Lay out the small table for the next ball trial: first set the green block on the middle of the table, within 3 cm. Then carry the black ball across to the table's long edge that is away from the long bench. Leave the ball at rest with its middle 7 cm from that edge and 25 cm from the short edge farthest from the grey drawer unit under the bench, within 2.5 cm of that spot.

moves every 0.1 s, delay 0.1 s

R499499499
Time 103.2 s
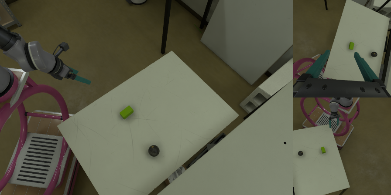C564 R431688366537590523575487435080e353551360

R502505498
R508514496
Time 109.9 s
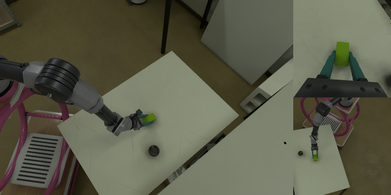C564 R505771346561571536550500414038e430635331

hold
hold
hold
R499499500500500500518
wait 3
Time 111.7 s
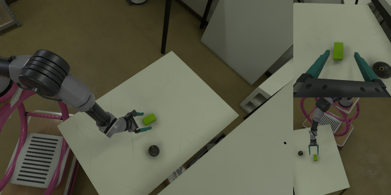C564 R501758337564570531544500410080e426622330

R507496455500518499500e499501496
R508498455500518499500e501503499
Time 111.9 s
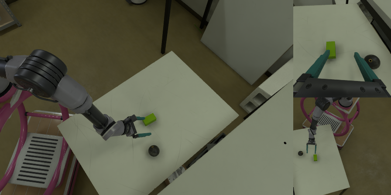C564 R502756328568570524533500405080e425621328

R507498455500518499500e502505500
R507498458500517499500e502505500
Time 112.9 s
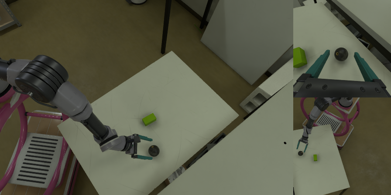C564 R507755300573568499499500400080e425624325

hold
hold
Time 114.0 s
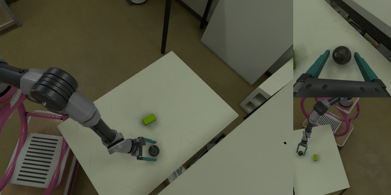C564 R513769300573568499499500400080e428638324

R501501500500500499460e501504500
Re500502500
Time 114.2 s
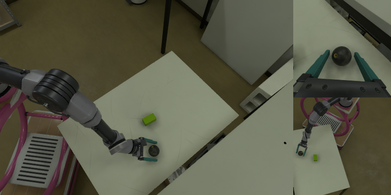C564 R514770300573569499499500400080e429640324

R499499500500500500460
R499499500500500500490
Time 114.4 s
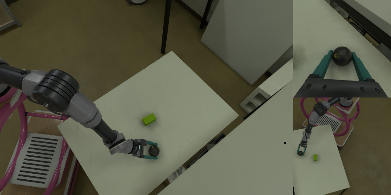C564 R514770300573568499499500400059e429640324

R499498500500500500490
R499498500500500500490
hold
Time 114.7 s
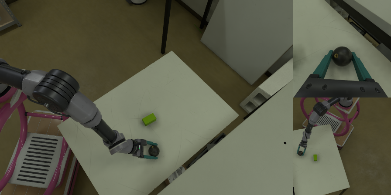C564 R514770300573568499499500400059e429640324

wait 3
R500491500
R499483500
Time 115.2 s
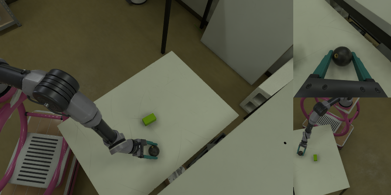C564 R514770300573568499499500400059e429640324

R499472503500499500500
R498466509500498500500
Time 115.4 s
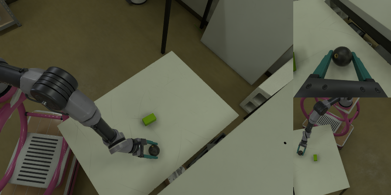C564 R514766301573568499499500400059e428637325

R499466518500498500500e495470508
R498475525500497500500
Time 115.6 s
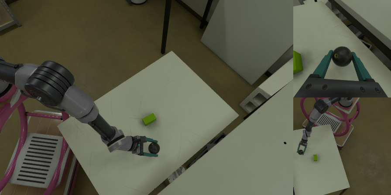C564 R514759303573568500500500400059e427631326

R498486523
R498494517
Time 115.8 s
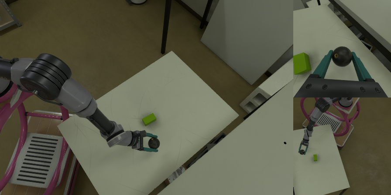C564 R513754309573568502502500400059e427626328

R499498509
R499498503
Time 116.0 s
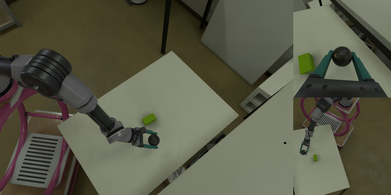C564 R513754312573568502503500400059e427624331

hold
hold
R499498511
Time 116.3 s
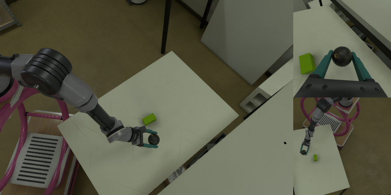C564 R513754312573568502503500400059e427624332

R498498523500499500500
R498498540500496500500
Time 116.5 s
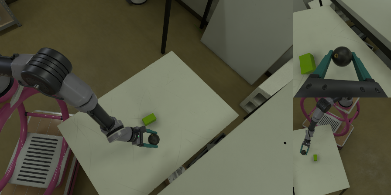C564 R513754313573568502503500400059e427624333

R497499548500494500500e505496526
R496499557500492500500e504496527
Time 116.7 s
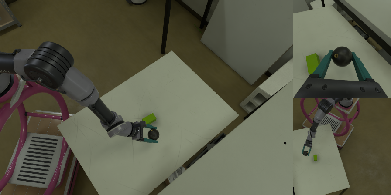C564 R513754321573568504505500400059e429623338

R496499558500491500500e503496526
R496498558500490500500e503497525
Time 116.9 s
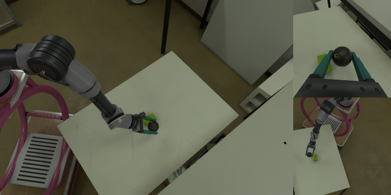C564 R513754332573568507510500401059e429621344

R496498558500489500500e502498525
R496498558500489500500e502499525
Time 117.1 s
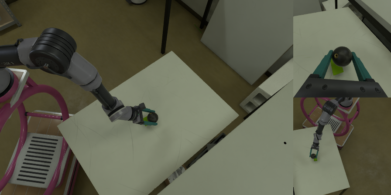C564 R512754344572569512517500401059e430621349

R496498558500490500500e501499524
R496498558500490500500
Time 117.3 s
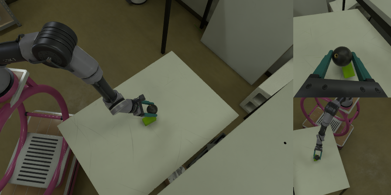C564 R511754357570569518525500403059e430620355

R496498557501490500500
R496498559501489500500
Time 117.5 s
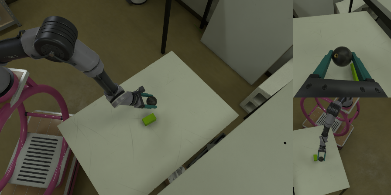C564 R511754369569569523532499405059e431620360

R496499558500489500500e500502523
R496499557500490500500e500503522
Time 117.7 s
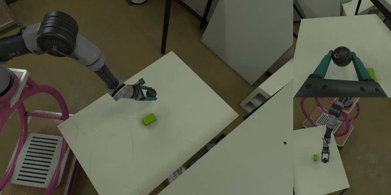C564 R510754381567569529539500408059e431620365

R496499556500490500500e500504521
R495503557500490500500e501509521
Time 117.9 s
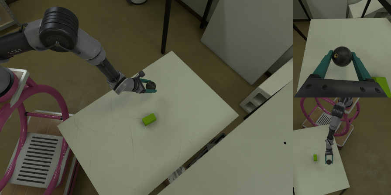C564 R510754393565569533546500411059e431621370

R495509555500490500500
R496519546500493500500
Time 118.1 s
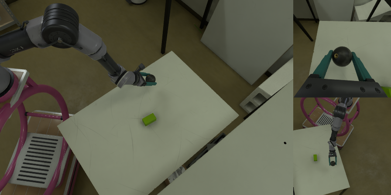C564 R509755405562569538552500415059e430622375

R497525533500496500500
R498527519
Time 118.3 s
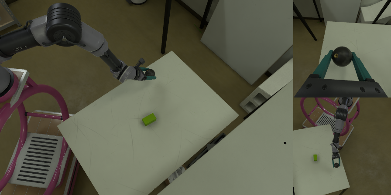C564 R509759415560569541557500418059e431626380

R499522508
R499516502
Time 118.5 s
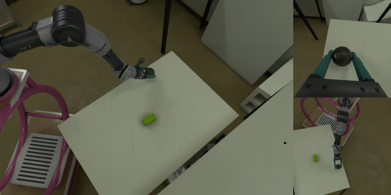C564 R508765420559569542558500419059e432632383

R499509500
R499503499
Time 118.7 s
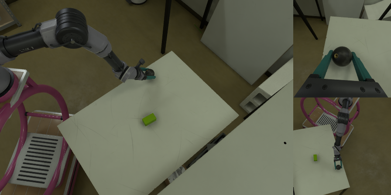C564 R508769421559569542558500419059e433636385

hold
hold
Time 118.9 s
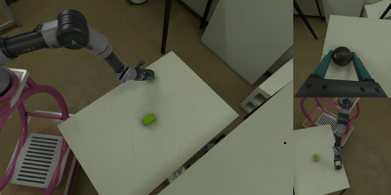C564 R508770421559569542558500419059e433637385

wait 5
R499498499500500500521
hold
hold
hold
